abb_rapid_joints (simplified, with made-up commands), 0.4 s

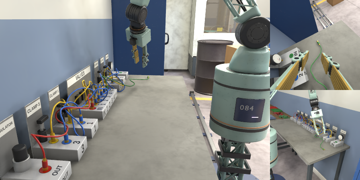R joints 94 32 131 -70 35 3, -196 -564 992, -54 -1 -84, 45 84 -30, 53. Torso joints 155. Camera 1160 -372 1249, -94 -16 -31, -17 99 -1
MoveAbsJ [94.5,31.6,131.1,-69.8,34.9,2.6], v10, fine, tool0;
g_MoveTo 52.7;
Set_torso [155.0];

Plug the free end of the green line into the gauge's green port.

MoveAbsJ [93.0,38.9,132.4,-83.0,46.7,6.1], v150, fine, tool0;
